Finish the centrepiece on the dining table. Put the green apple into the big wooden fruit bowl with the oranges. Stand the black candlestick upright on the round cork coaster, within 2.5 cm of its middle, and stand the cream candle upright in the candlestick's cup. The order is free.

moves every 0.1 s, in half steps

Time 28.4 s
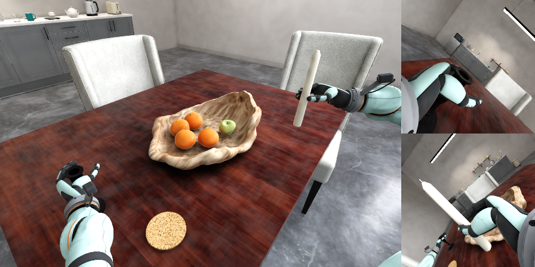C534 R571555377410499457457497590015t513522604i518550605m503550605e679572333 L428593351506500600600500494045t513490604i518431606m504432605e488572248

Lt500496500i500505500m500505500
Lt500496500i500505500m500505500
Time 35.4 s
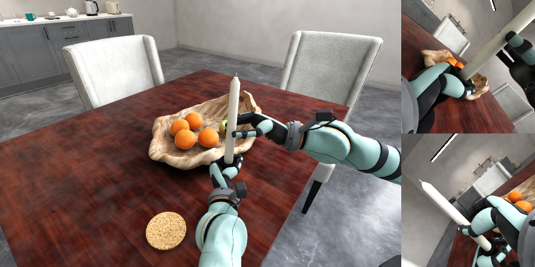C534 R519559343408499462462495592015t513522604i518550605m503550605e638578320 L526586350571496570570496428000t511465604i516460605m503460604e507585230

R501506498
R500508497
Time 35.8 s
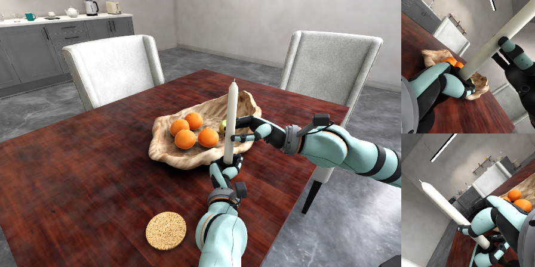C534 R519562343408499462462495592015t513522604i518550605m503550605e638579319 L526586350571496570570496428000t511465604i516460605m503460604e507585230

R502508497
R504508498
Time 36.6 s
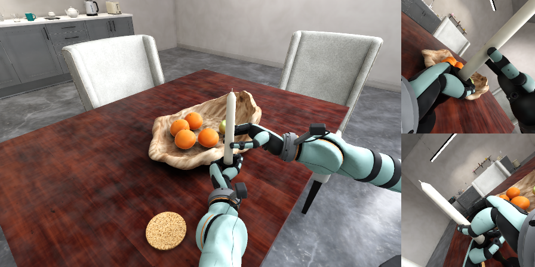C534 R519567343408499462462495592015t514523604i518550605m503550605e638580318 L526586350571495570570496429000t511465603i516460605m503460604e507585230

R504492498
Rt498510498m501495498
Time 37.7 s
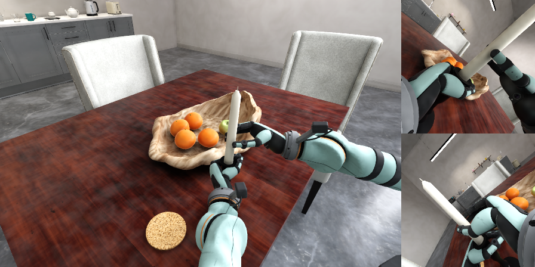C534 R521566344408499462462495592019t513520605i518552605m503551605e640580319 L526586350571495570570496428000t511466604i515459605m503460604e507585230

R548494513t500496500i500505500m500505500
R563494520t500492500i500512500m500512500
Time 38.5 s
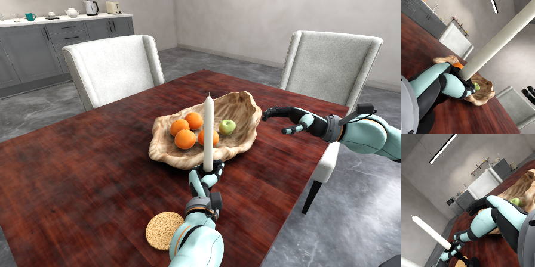C534 R547562355408500462462496592055t513505605i518573605m503573605e665580328 L512585344569497572572496431000t511466604i515459605m503460604e488562228

R518490503 L420492463500494503500
L417494460499492502500
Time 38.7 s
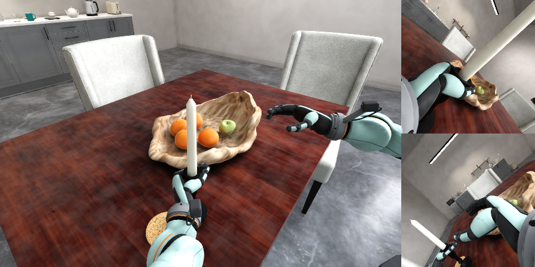C534 R549561356408500462462496592055t513505605i518573605m503573605e667579328 L503585340568497573573497432000t511466604i515459605m503460604e484553228

L425498464499494502500
L436500469500496503500
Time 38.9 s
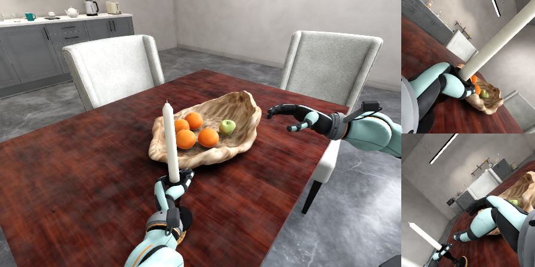C534 R549561356408499462462495592055t513505605i518573605m503573605e667579329 L494585336566498575575497434000t511466604i515459605m503460604e482546227

L459510482499496502500
L483518492
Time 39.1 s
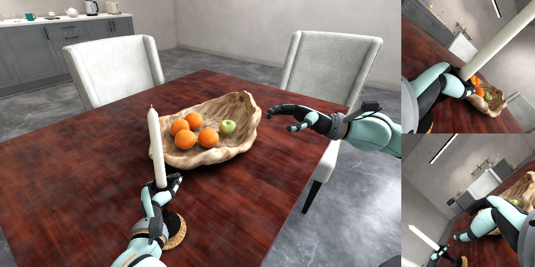C534 R549561356408499462462495592055t513505605i518573605m503573605e667579329 L489587333566498575575497434000t511466604i515459605m503460604e482544228

L498512496
L501502498
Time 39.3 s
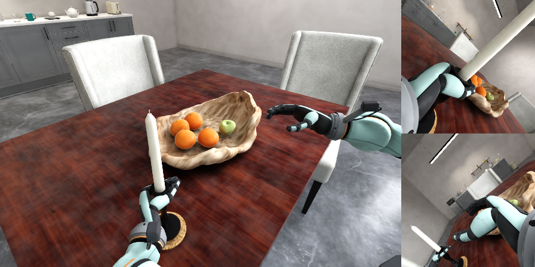C534 R549561356408499462462495592055t513505605i518573605m503573605e667579329 L488589333565498576576497435000t511466604i515459605m503460604e482546228

hold
hold
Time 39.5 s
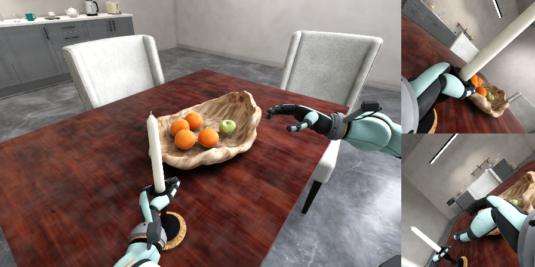C534 R549561356408499462462495592055t513505605i518573605m503573605e667579329 L488589333565498576576497435000t511466604i515459605m503460604e482546228

hold
hold
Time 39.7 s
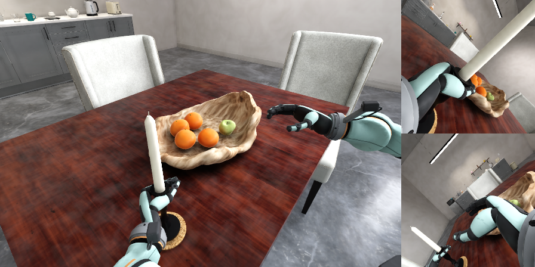C534 R549561356408499462462495592055t513505605i518573605m503573605e667579329 L488589333565498576576497435000t511466604i515459605m503460604e482546228

L503504500
L503512502
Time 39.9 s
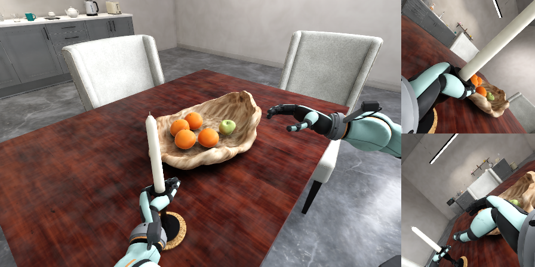C534 R549561356408499462462495592055t513505605i518573605m503573605e667579329 L488590333565498576576497435000t511466604i515459605m503460604e482546228

L503508502
hold
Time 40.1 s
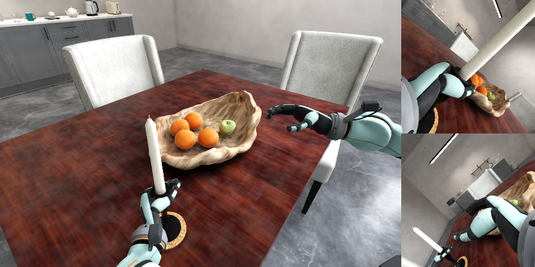C534 R549561356408499462462495592055t513505605i518573605m503573605e667579329 L488591334565498576576497435000t511466604i515459605m503460604e482548229

hold
hold
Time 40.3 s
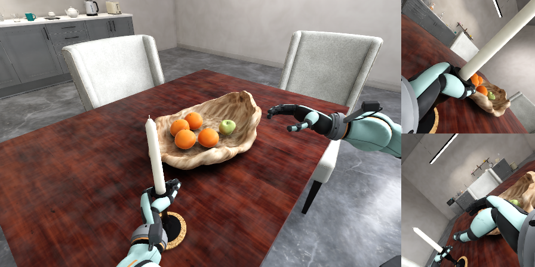C534 R549561355408499462462495592055t513505605i518573605m503573605e667579329 L488591334565498576576497435000t511466604i515459605m503461604e482548229

L502500497503500500500t502492497i501511495
L501500496t501497499i501503499m500501500
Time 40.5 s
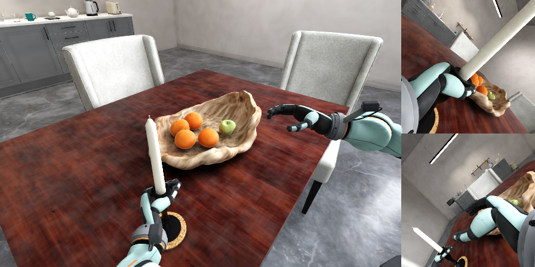C534 R549561356408499462462495592055t513505605i518573605m503573605e667578329 L488591334565498576576497435000t512466604i516459605m503461604e482548229

L501500496500500500500t500501500i500499500m500499500
L501500496t500501500i499498500m500498500
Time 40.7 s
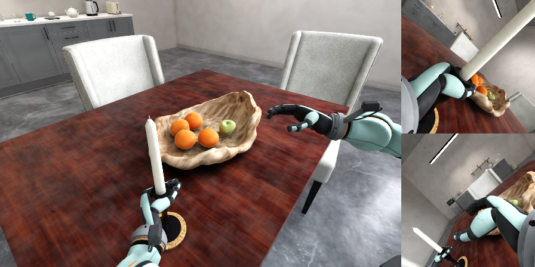C534 R549561356408499462462495592055t513505605i518573605m503573605e667578329 L488591334565498576576497435000t512467604i517458605m503460604e482548229

L499498494t500501500i499498500m500497500
L500498493t500501500i498497500m500497500
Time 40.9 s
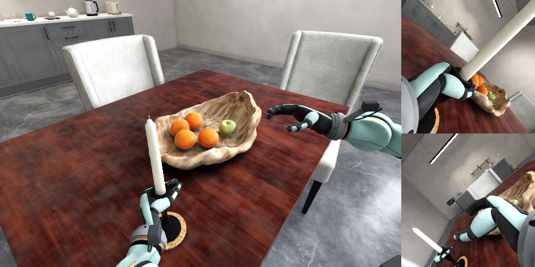C534 R549561356408499462462495592055t513505605i518573605m503573605e667579329 L488591334565498576576497435000t512469604i516458605m503459604e482547229

Lt500505500i499492500m500492500
L498500493t500512500i500483499m500486501
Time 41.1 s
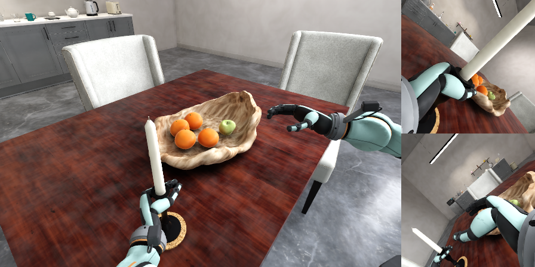C534 R549561356408499462462495592055t513505605i518573605m503573605e667579329 L488591333565498576576497435002t512471604i515455606m503456604e482547229

L489498482t501518500i501477497m500485501
L477496468t501519500i502479499m500484501
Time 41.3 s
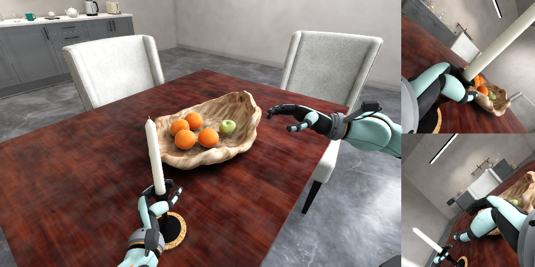C534 R549561356408499462462495592055t513505605i518573605m503573605e667579329 L487592331565498576576497435023t512480604i515443605m503446605e482546228

L462496451t501518500i502483500m500482500
L450496440t500513500i502489501m500483500
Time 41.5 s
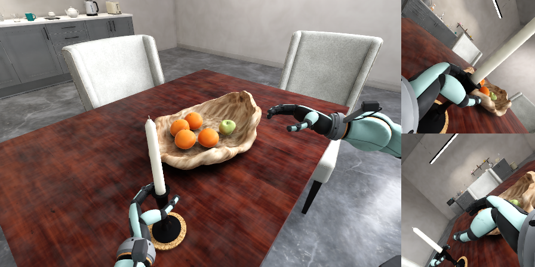C534 R549561356408499462462495592055t513505605i518573605m503573605e667579329 L483592326565498576576497435046t513491604i517431604m503435605e482543227

L445490434t500506500
L443480432
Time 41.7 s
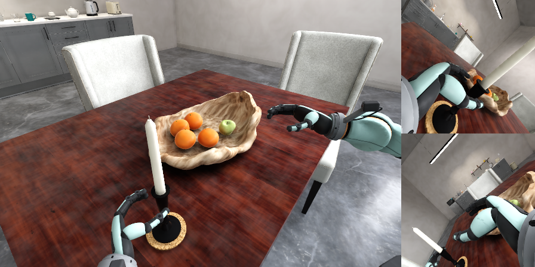C534 R549561356408499462462495592055t513505605i518573605m503573605e667579329 L476591319565498576576497435059t512497604i518425605m503426605e482538226

L445466434
L448458439
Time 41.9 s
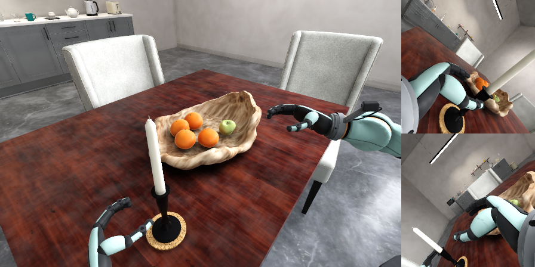C534 R549561356408499462462495592055t513505605i518573605m503573605e667578329 L470588312565498576576497435060t512497604i518425605m503424605e482533224

L460462453
L474474468
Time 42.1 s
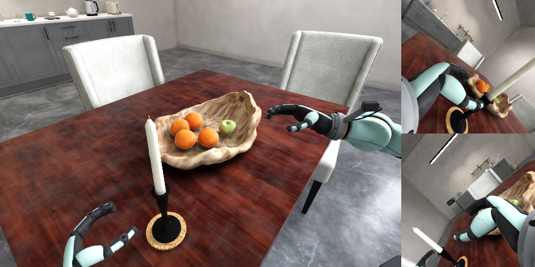C534 R549561355408499462462495592055t513505605i518573605m503573605e667578329 L465584306565499576576497435060t512497604i518425605m503424605e482528224

L489486484
hold
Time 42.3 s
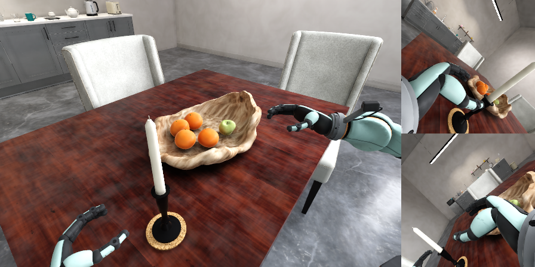C534 R549561356408499462462495592055t513505605i518573605m503573605e667578329 L464583304565498576576497435060t512497604i518425605m503424605e482527223

L501496498
hold
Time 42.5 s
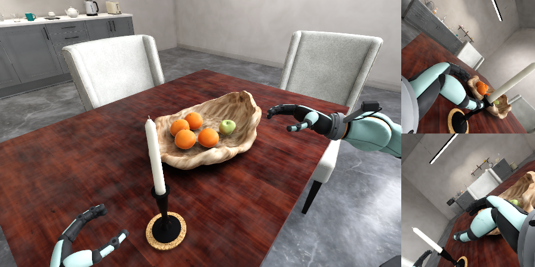C534 R549561356408499462462495592055t513505605i518573605m503573605e667578329 L463583304565498576576497435060t512497604i518425605m503424605e482527223

hold
hold
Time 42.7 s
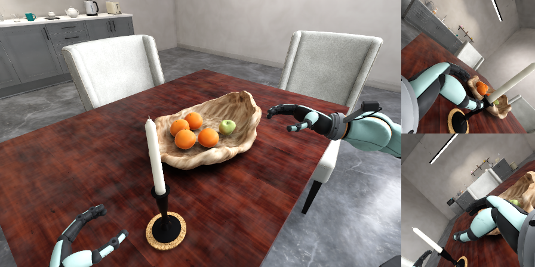C534 R549561356408499462462495592055t513505605i518573605m503573605e667578329 L463583304565498576576497435060t512497604i518425605m503424605e482527223

hold
hold
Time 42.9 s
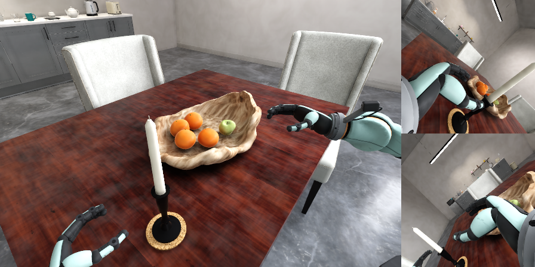C534 R549561356408499462462495592055t513505605i518573605m503573605e667578329 L463583304565498576576497435060t512497604i518425605m503424605e482527223

hold
hold
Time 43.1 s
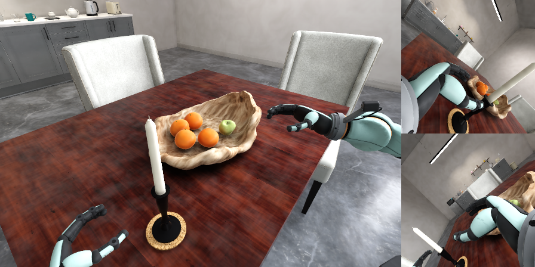C534 R549561356408499462462495592055t513505605i518573605m503573605e667578329 L463583304565498576576497435060t512497604i518425605m503424605e482527223

done
